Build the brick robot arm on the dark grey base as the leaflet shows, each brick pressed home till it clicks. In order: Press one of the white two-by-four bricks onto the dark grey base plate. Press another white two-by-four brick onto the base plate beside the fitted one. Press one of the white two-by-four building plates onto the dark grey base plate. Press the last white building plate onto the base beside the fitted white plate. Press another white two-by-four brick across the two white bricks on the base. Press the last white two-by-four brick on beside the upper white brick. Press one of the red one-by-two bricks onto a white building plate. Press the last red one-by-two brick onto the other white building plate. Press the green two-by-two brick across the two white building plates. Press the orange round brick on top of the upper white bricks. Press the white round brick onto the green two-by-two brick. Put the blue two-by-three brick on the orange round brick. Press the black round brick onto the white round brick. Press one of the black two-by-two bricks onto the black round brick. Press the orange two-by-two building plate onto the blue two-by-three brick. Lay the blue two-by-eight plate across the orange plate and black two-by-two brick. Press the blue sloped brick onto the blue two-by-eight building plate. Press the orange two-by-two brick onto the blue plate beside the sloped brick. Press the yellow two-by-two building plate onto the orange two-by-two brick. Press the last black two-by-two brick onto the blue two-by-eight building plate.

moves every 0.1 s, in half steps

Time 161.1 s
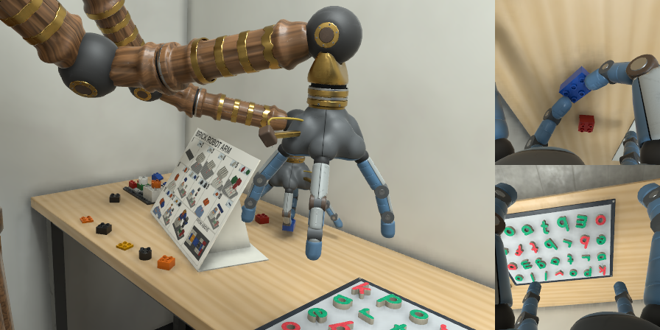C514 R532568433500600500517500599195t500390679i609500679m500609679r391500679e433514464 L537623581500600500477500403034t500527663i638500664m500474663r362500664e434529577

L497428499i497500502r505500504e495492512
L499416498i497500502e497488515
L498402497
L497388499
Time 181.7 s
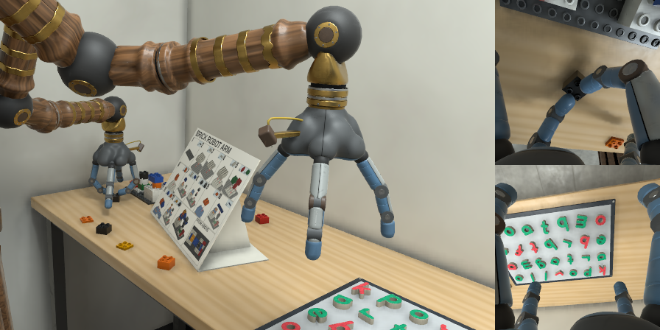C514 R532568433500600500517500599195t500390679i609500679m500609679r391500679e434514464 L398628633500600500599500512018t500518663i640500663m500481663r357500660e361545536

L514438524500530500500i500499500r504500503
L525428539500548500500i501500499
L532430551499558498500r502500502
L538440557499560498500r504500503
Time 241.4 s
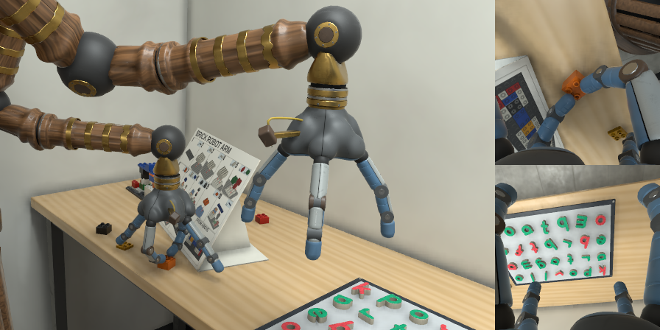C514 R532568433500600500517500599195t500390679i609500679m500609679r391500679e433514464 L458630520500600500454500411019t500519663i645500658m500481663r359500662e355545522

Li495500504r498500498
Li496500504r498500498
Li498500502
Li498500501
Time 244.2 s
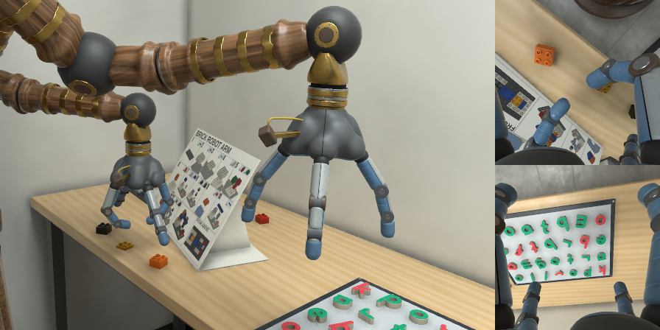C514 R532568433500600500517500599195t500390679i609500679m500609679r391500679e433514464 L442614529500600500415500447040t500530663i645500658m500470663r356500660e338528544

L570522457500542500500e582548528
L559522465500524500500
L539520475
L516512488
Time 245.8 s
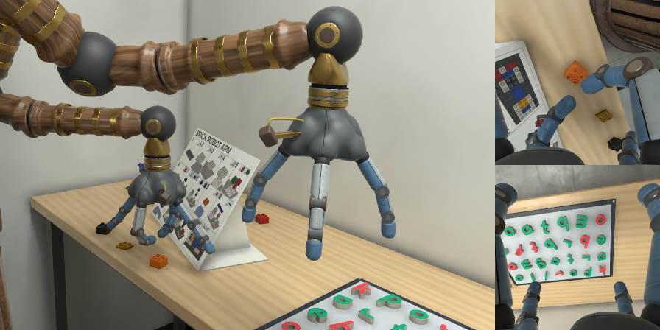C514 R532568433500600500517500599195t500390679i609500679m500609679r391500679e433514464 L454619521500600500457500410014t500519658i643500660m500485656r362500664e349540527

Lr497500497
L496498498i503500497r495500496
Lt500502501m500496502
L499498498r495500496
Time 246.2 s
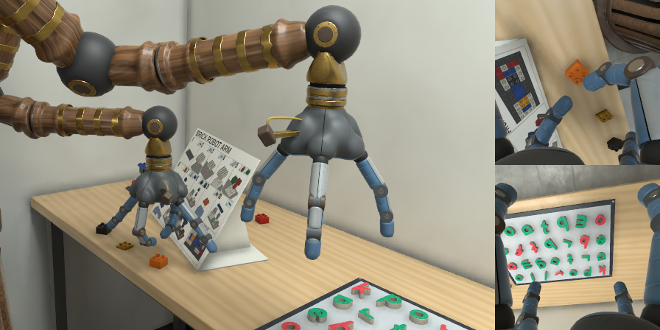C514 R531568433500600500517500599195t500390679i609500679m500609679r391500679e433514464 L453619521500600500458500409029t500524663i646500657m500476663r359500662e350541526

Lr495500496
Lr496500496
L499498498
Lr496500496
hold
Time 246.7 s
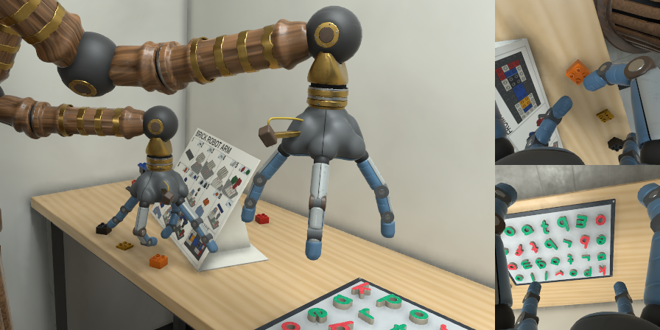C514 R532568433500600500517500599195t500390679i609500679m500609679r391500679e433514464 L454619521500600500458500409030t500524663i646500657m500475663r358500661e350541526

hold
L506500483500512500500t500505500m500495500
L515500466500526500500
L521498453502538499500r495500496
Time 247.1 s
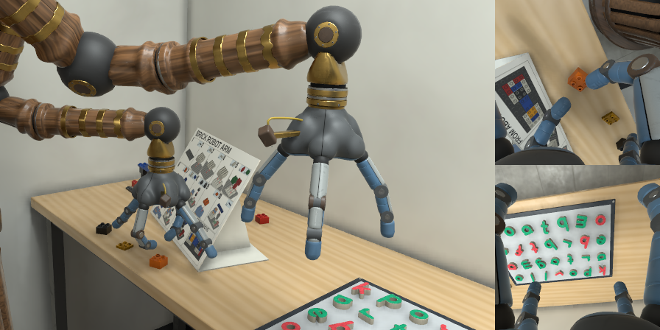C514 R532568433500600500517500599195t500390679i609500679m500609679r391500679e433514464 L456619517500600500446500416038t500529663i646500657m500472663r357500660e352542528

L523498449500550500500
L513498467500558500500r498500498
L499498494500560500500e514496547
L484498524500558500500
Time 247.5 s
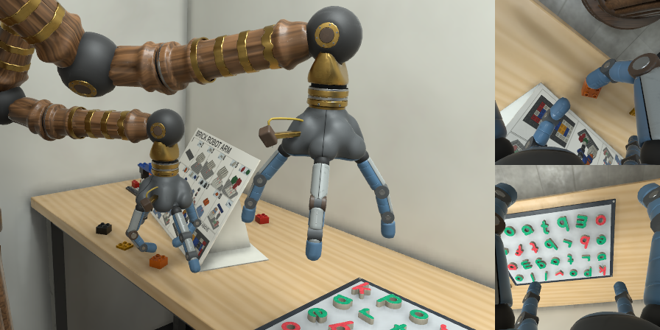C514 R532568433500600500517500599195t500390679i609500679m500609679r391500679e433514464 L458619512500600501415500448039t500529663i646500657m500471663r354500657e358543536

L474500546500554500500
L475500545499540498500
L481498534499526498500
L490498518500514500500
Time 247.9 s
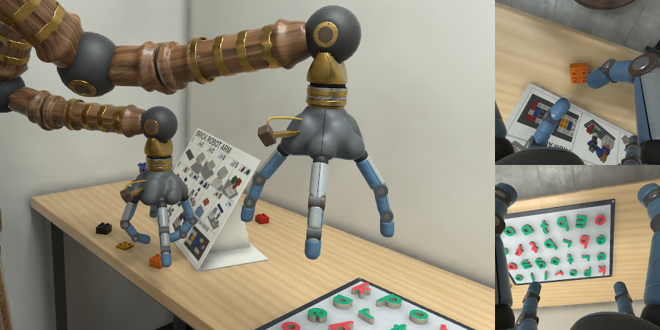C514 R531568433500600500517500599195t500390679i609500679m500609679r391500679e433514464 L454619521501600500403501474039t500529663i646500657m500471663r354500658e353537546

hold
hold
hold
hold
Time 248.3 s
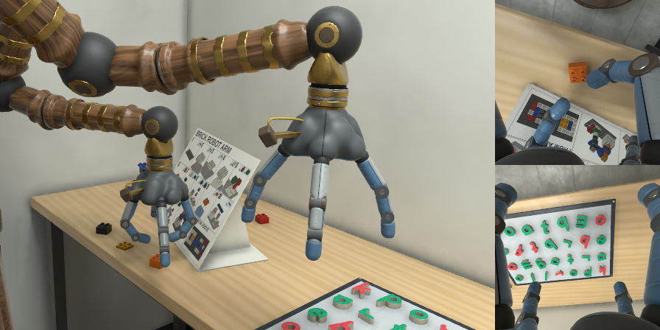C514 R532568433500600500517500599195t500390679i609500679m500609679r391500679e433514464 L454619521500600500403500474039t500529663i646500657m500471663r354500658e353537546

L496498500
L496510500
L497534499
L499546498
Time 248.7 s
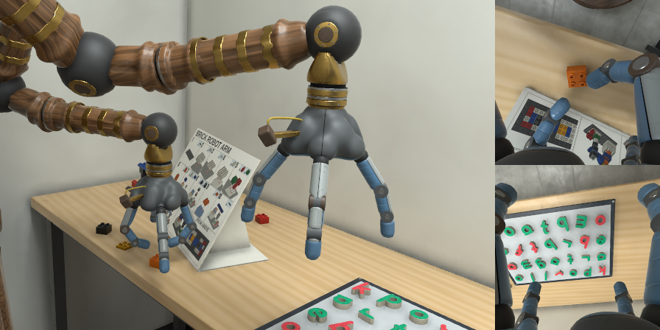C514 R532568433500600500517500599195t500390679i609500679m500609679r391500679e433514464 L454625522500600500403500474039t500529663i646500657m500471663r354500658e354538546

L499542498
L499528498
hold
hold
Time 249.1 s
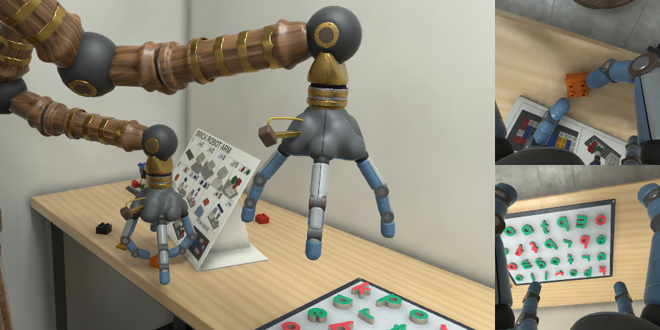C514 R532568433500600500517500599195t500390679i609500679m500609679r391500679e433514464 L454630521500600500403500474039t500529663i646500657m500471663r354500658e354538545

hold
Lt500494500m500506500
Lt500489500m500511500
Lt500488500m500512500
Lt500497500m500502499
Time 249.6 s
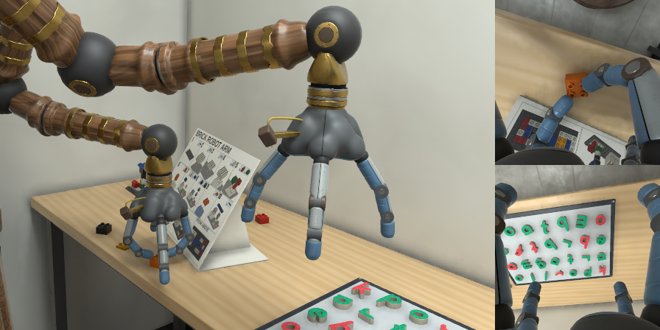C514 R532568433500600500517500599195t500390679i609500679m500609679r391500679e433514464 L454630521500600500403500474025t500522664i646500657m500477665r354500658e354538545

L497500499t500500498i497500503m500502497r503500502
Lr504500504e504500507
Li496500504r504500504
Li496500503m500501499r504500503
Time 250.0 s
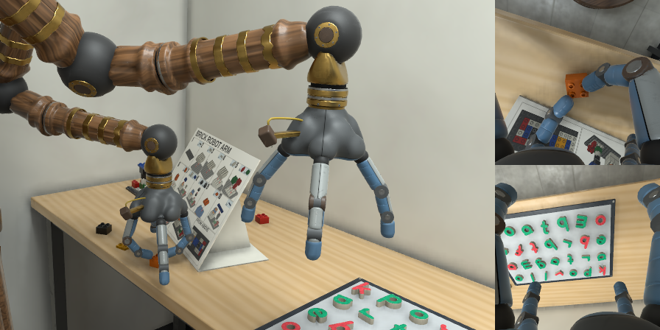C514 R532568433500600500517500599195t500390679i609500679m500609679r391500679e433514464 L454630522500600500403500474025t500523663i643500660m500478663r357500660e355538546

Li496500503r501500501
hold
Lr501500501
Lr500500499
Lr500500499
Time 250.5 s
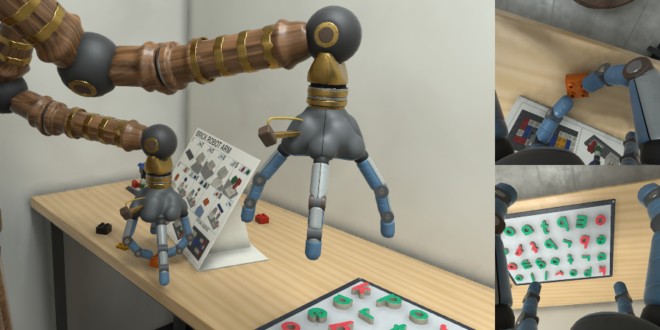C514 R532568433500600500517500599195t500390679i609500679m500609679r391500679e433514464 L454630522500600500403500474026t500522663i639500663m500477663r360500662e355538546

Lr501500500
L496498498r502500501
hold
Lm501501500r501500501
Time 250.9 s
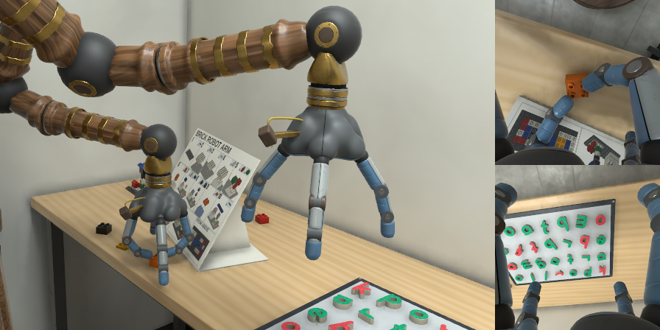C514 R532568433500600500517500599195t500390679i609500679m500609679r391500679e433514464 L453630521500600500403500474026t500522663i639500663m500477663r361500663e354538546

hold
L497496502t500498499i499500501r500500501
L488482512i497500502m500502499r502500502
L477466528i496500503m499503499r504500503
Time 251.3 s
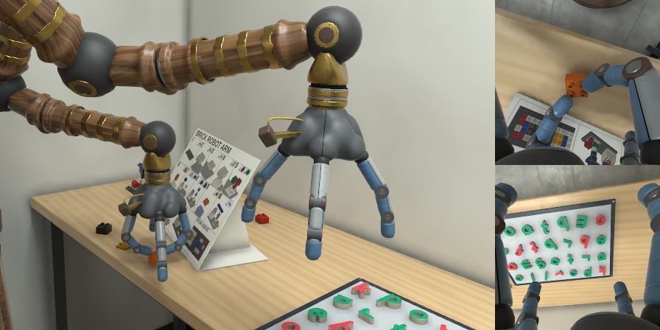C514 R532568433500600500517500599195t500390679i609500679m500609679r391500679e433514464 L452627523500600500403500474025t500522663i637500664m501477663r362500664e353537547

L464452549i496500503m499503498r505500503
L456440568i497500503r504500503
L452436577i497500502m500503498
L453436581e448446530
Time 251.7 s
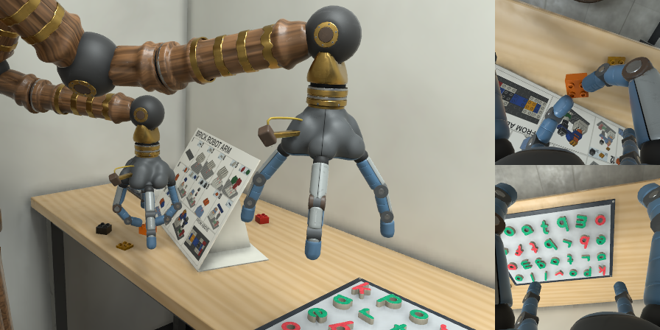C514 R531568433500600500517500599195t500390679i609500679m500609679r391500679e433514464 L443614539500600500403500474025t500522663i633500668m500477663r366500667e342528551

L456436586e454444532
L459436589
L462436590e462468490
L465436590e467486468
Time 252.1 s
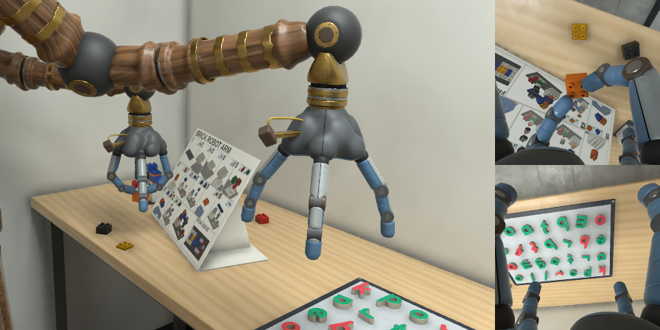C514 R532568433500600500517500599195t500390679i609500679m500609679r391500679e434514464 L434600559500600500403500474025t500522663i633500668m500477663r367500667e332517554

L468436591500492500500e481506456
L470436592500486500500e492510470
L474438594501482502500e501504497
L478438597503478501500e506498515
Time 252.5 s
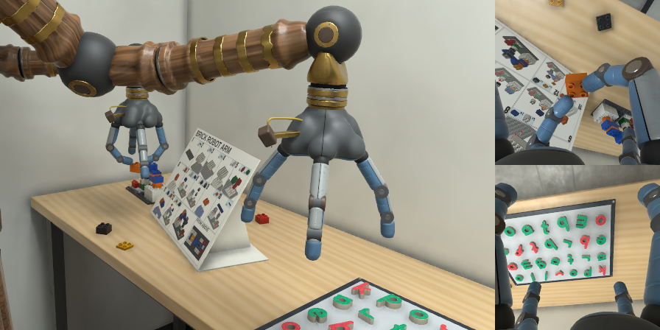C514 R532568433500600500517500599195t500390679i609500679m500609679r391500679e434514464 L429586580500600499407500464025t500522663i633500668m500477663r367500667e328517549

L481438597503474501500e511498523
L482440596501472502500
L484440595500468500500e519492544
L488438598502466499500e518482554
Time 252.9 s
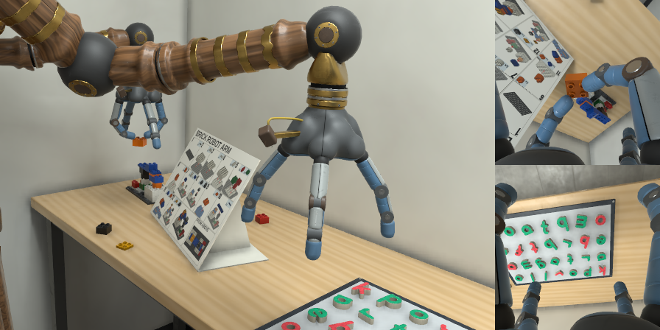C514 R532568433500600500517500599195t500390679i609500679m500609679r391500679e434514464 L425572601500600499417500444025t500522663i633500668m500477663r367500667e331516555

L491438598503464501500e526486556
L495440598503462501500e534490557
L500442598502460499500
L502442598502458499500
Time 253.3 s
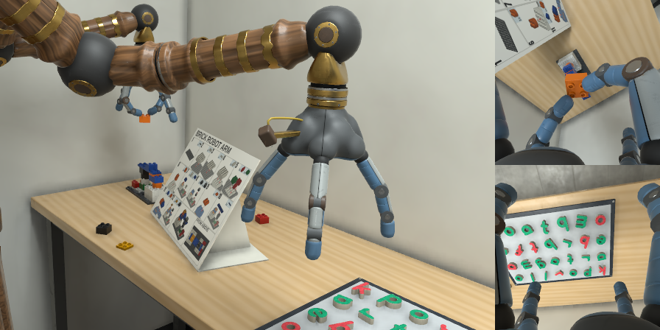C514 R532568433500600500517500599195t500390679i609500679m500609679r391500679e434514464 L425559624501600499438500422025t500522663i633500668m500477663r367500667e338513568

L507444598503454501500
L509450594503450501500
L509470574503454501500
L506498550503464501500
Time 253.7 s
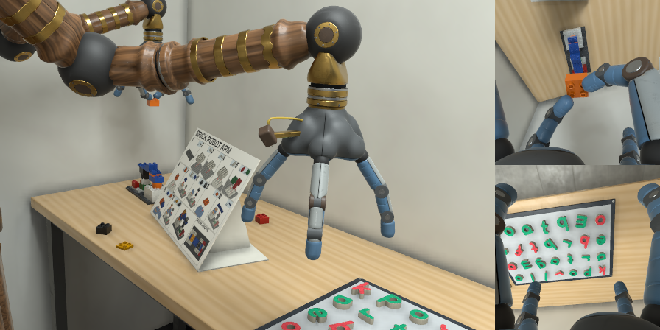C514 R532568433500600500517500599195t500390679i609500679m500609679r391500679e434514464 L427551642500600499468499405025t500522663i633500668m500477663r367500667e347509581

L503540524503480501500
L500576504
L496596498
L497604495502500499500
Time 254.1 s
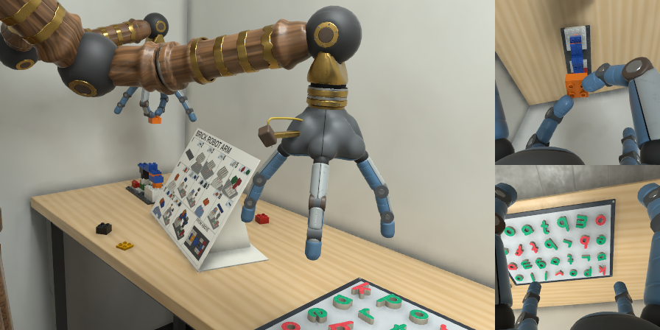C514 R532568433500600500517500599195t500390679i609500679m500609679r391500679e434514464 L428568645500600499474499403025t500522663i633500668m500477663r367500667e350514578

L498604497
L499598498
L498584497
L496570498
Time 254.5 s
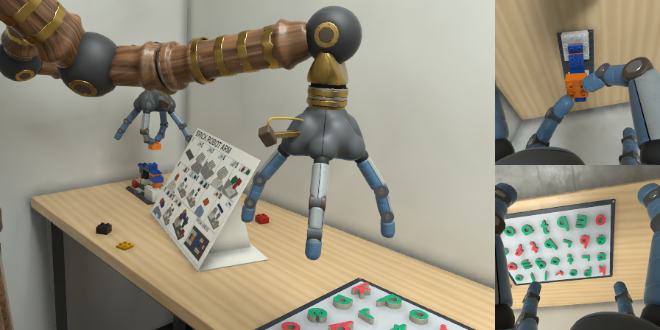C514 R532568433500600500517500599195t500390679i609500679m500609679r391500679e434514464 L428589644500600499474499403025t500522663i633500668m500477663r367500667e352521573

L496562498
L498556497
L498534497
hold
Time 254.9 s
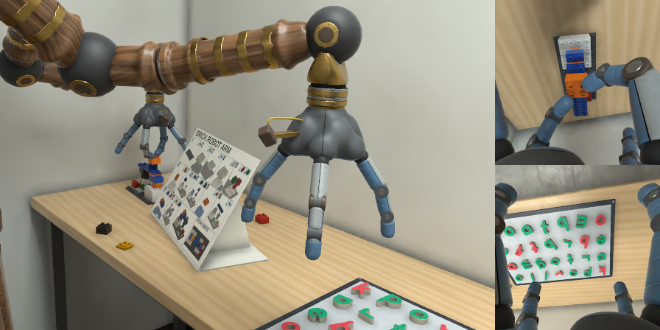C514 R532568433500600500517500599195t500390679i609500679m500609679r391500679e434514464 L428599644500600500474500403025t500522663i633500668m500477663r367500667e354524570

hold
L499496498502500499500
L499498498
L501500497500498500500
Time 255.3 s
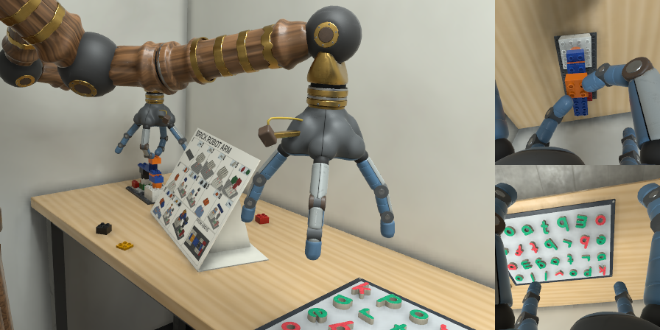C514 R532568433500600500517500599195t500390679i609500679m500609679r391500679e434514464 L428599644500600500474500403025t500522663i633500668m500477663r367500667e354524570

L501502497
L501510497
L498518497
L496520498
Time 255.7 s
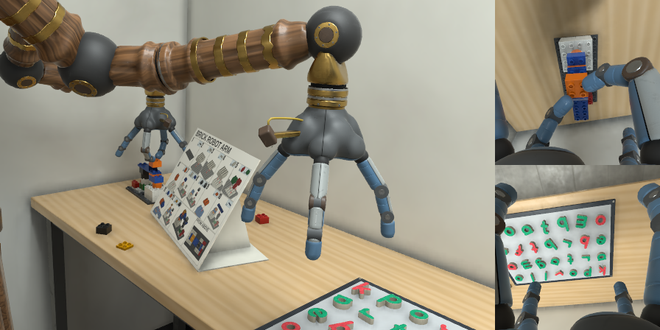C514 R532568433500600500517500599195t500390679i609500679m500609679r391500679e434514464 L428602644500600500475500403025t500522663i633500668m500477663r367500667e355525569

L496518500
L497512499t500497498m501503499r501500500
L500506500
L499502498
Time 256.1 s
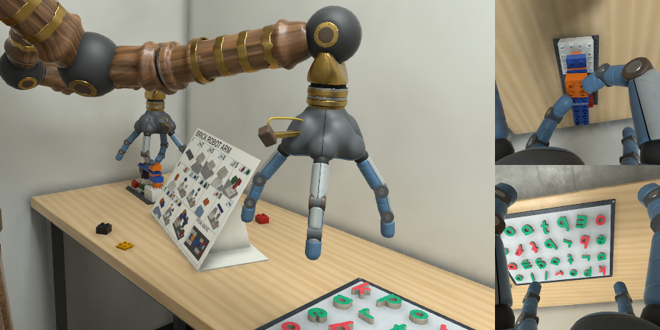C514 R532568433500600500517500599195t500390679i609500679m500609679r391500679e434514464 L428605644500600500475500403025t500522663i633500668m500477664r368500668e356526569

L496500498
L495500496
L498502497
L498506497
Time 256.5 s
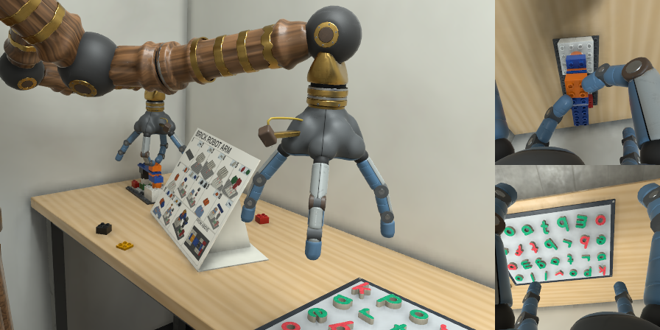C514 R532568433500600500517500599195t500390679i609500679m500609679r391500679e433514464 L428605644500600500475500403025t500522663i633500668m500477664r368500668e356526569

L499508498
L499508498
hold
hold
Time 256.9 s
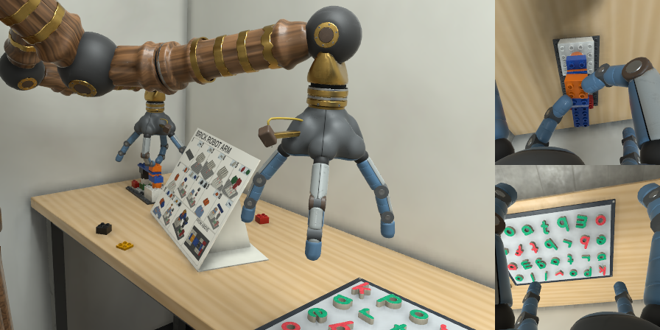C514 R532568433500600500517500599195t500390679i609500679m500609679r391500679e434514464 L428606644500600500475500403025t500521662i633500668m500476664r368500668e356526569

L499502498t500499500m500503498
L496498498t500499500m500501499
L496496498t500501500m500499500
L499492498t500502500m500499500
L499484498t500503500m500498500
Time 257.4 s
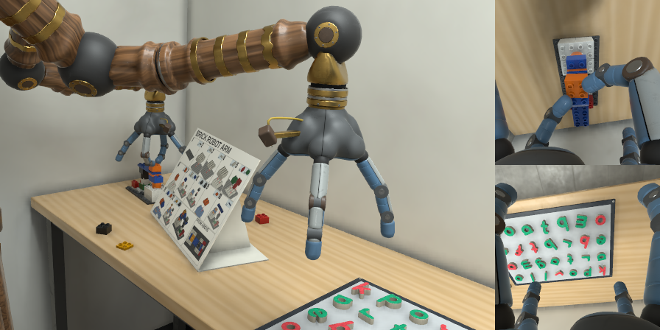C514 R532568433500600500517500599195t500390679i609500679m500609679r391500679e434514464 L428605644500600500475500403027t500522662i633500668m500476664r368500668e356526569

L496476498t500498501i513500490m500504499r486500490
L496464498t500496501m500506499
L499458498500498500500
L497472499500488500500t500495500m500505500
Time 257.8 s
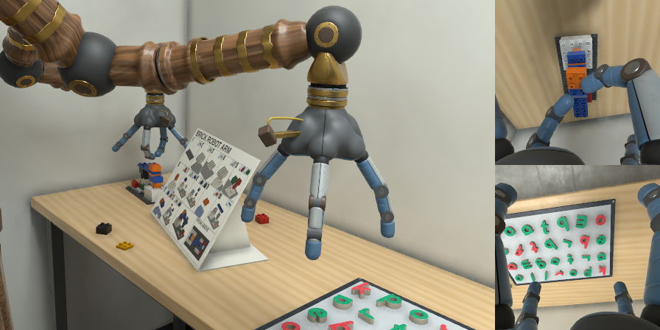C514 R532568433500600500517500599195t500390679i609500679m500609679r391500679e434514464 L428598644500600500475500403020t500520663i644500659m500480663r355500658e354524570

L497488499500478500500t500495500m500505500
L496506498500462500500t500495500m500505500
L498516497500448500500t500495500m500505500
L498520497500442500500t500495500m500505500
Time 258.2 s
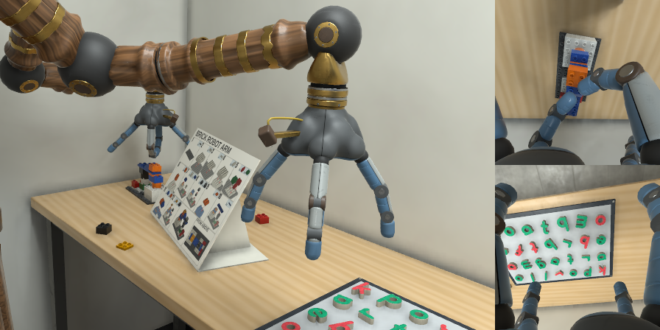C514 R532568433500600500517500599195t500390679i609500679m500609679r391500679e434514464 L428599644500600500504500400008t500514663i645500658m500486663r354500658e357529567

L498520497500444500500t500495500m500505500
L497516499500456500500t500495500m500506500
L497510499502470499500t500496500m500506500
L499508498502486499500t500499499i499500501m500502498r501500501
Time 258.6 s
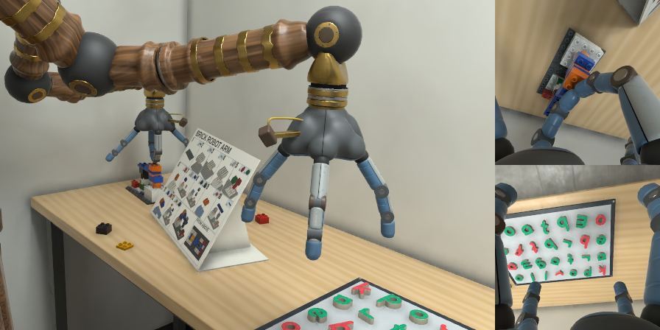C514 R532568433500600500517500599195t500390679i609500679m500609679r391500679e433514464 L428603644500600500538500407000t500508664i645500658m500491664r354500658e362534562

L498512497t500498498i497500503m500503497r502500502
L498516497i495500504r503500502
L497516499t500498499r503500502
L499520498i497500502r502500501
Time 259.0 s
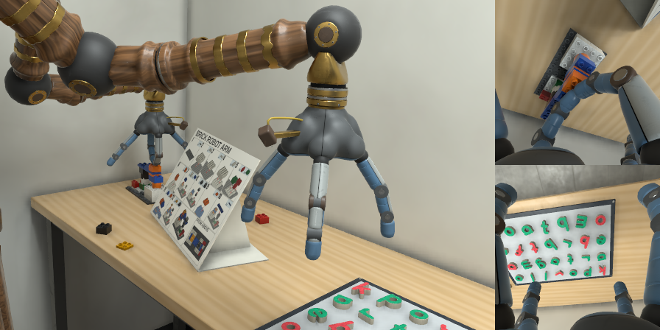C514 R532568433500600500517500599195t500390679i609500679m500609679r391500679e433514464 L428605644500600500539500408000t500507662i641500662m500492662r358500661e363534562

L499520498i499500501r503500502
L499520498i499500501
Lr502500502
Lm500502501
hold
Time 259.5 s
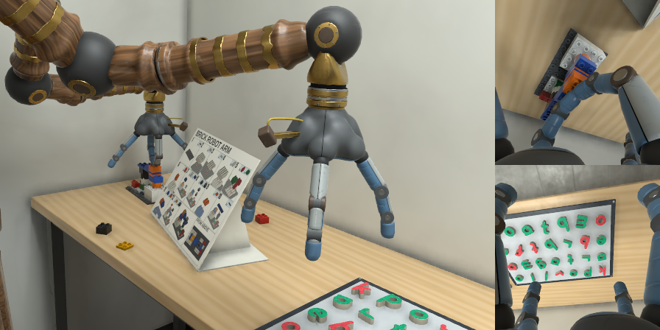C514 R532568433500600500517500599195t500390679i609500679m500609679r391500679e433514464 L428606644500600501539500408000t500507660i640500663m500492660r360500663e363534562

L498516497t500497501m500505500
L498506497t500492496i497500502m500514492r503500502
L498496497t500485489i493500505m500523481r507500505
L498486497t500481483i492500506m500529472r508500506
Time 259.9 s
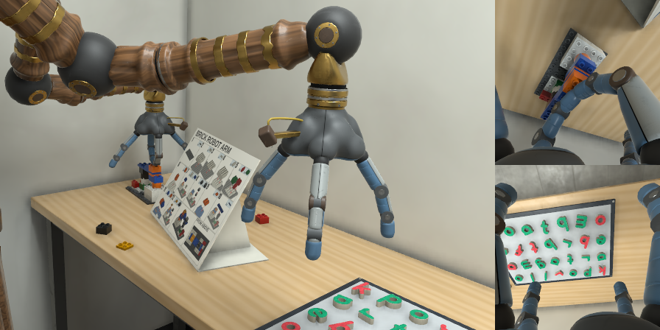C514 R532568433500600500517500599195t500390679i609500679m500609679r391500679e433514464 L428605644500600500539500408000t500506662i635500666m500493662r365500666e363535562

L497474495i493500504r507500504
L488456488500506500500t500491489i500501500m500518481r500500499
L476446479500514500500t500509499i510500493m500496495r490500493
L452446458500526500500t500522501i513500491m500480501r488500492
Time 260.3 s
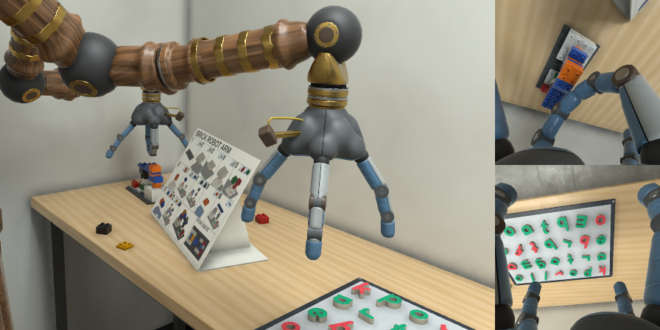C514 R532568433500600500517500599195t500390679i609500679m500609679r391500679e434514464 L425596641500600501531501405000t500510659i638500664m500492658r362500664e359533561

L431454438500536500500i511500491m500477504r490500493
L426470421498542501500t500514503r494500495
L429486412498544501500t500505501
L436498403496546500500i505500496
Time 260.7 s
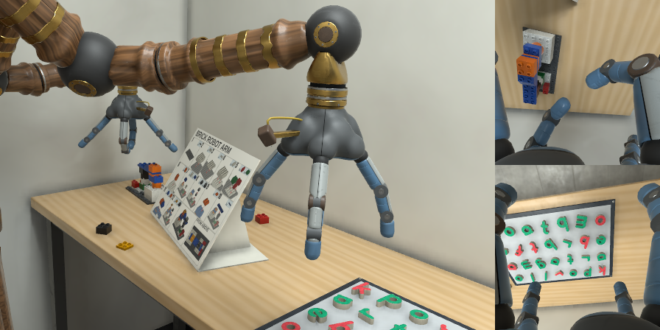C514 R531568433500600500517500599195t500390679i609500679m500609679r391500679e434514464 L409590623500600502500502400039t500529663i642500661m500471663r355500659e343531546

L444508396496550500500i505500496e422464430
L455516392497550502500e424456434
L466522388497550502500e433456437
L481528386496552500500e441454447
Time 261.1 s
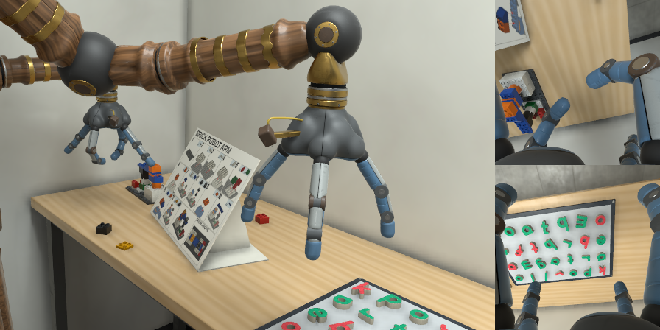C514 R532568433500600500517500599195t500390679i609500679m500609679r391500679e434514464 L401594599500600502462502408040t500529663i645500659m500470663r355500659e326522529

L493534386497552499500e452458454
L507538387497550499500e478486443
L521540390497548499500e490494455
L534540396497548499500e490488487
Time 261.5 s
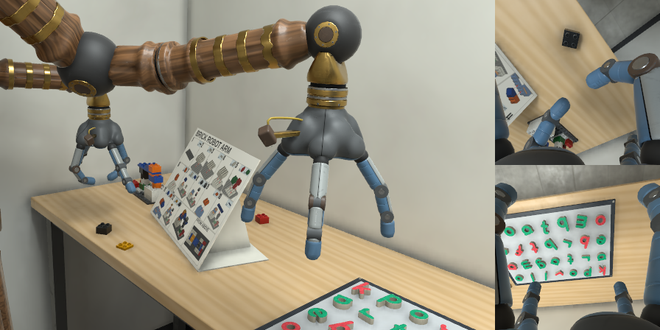C514 R532568433500600500517500599195t500390679i609500679m500609679r391500679e434514464 L404603575500600501430501429040t500529663i645500659m500470663r355500659e319517517

L543542400497546499500e494490513
L554544406497544499500e506504526
L559544412498542501500
L563546419498540501500
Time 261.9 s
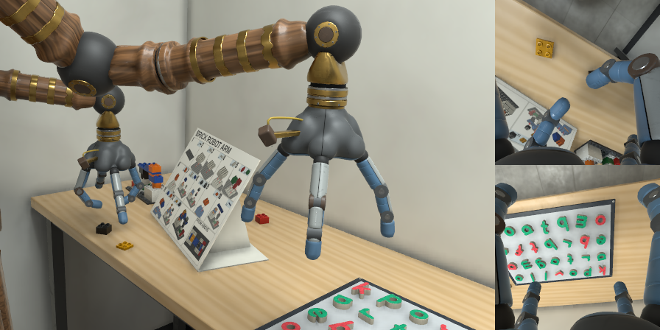C514 R532568433500600500517500599195t500390679i609500679m500609679r391500679e434514464 L417613555499600501410500457040t500529663i645500659m500470663r355500659e320517521

L564548427499538498500
L550544447499532498500
L535534468499522498500
L514520485499510498500
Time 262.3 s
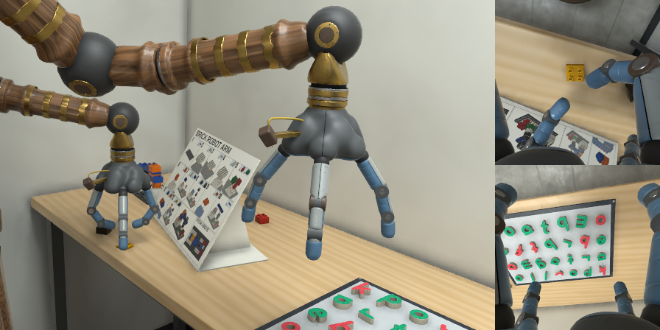C514 R532568433500600500517500599195t500390679i609500679m500609679r391500679e434514464 L427622545500600501403500477040t500529663i645500659m500470663r355500659e327524528

L501506495
hold
hold
L499522498
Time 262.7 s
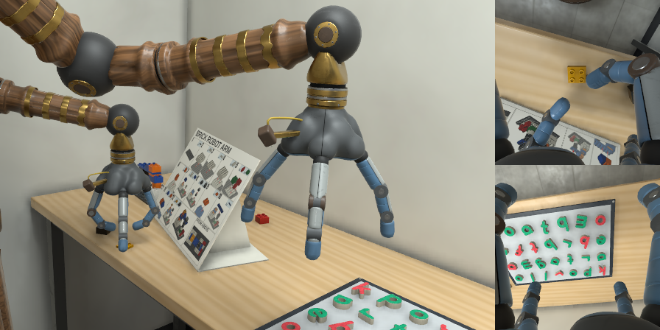C514 R531568433500600500517500599195t500390679i609500679m500609679r391500679e433514464 L427623545500600500403500477040t500529663i645500659m500470663r355500659e328524529

L500544500
L500546500
L499536498
L496520498
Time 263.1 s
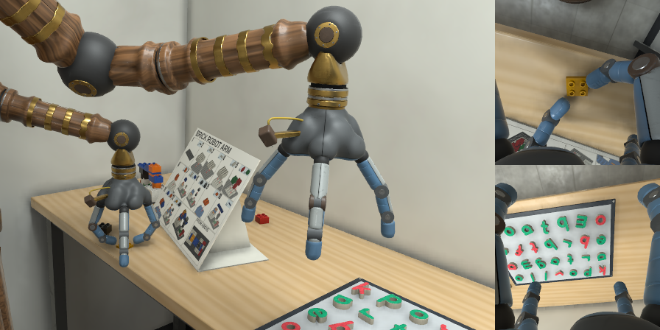C514 R532568433500600500517500599195t500390679i609500679m500609679r391500679e434514464 L427633545500600500403500477040t500529663i645500659m500470663r355500659e331527528

hold
L499498498
L499498498t500497500m500503500
Lt500491500m500509500
Lt500488500m500513500
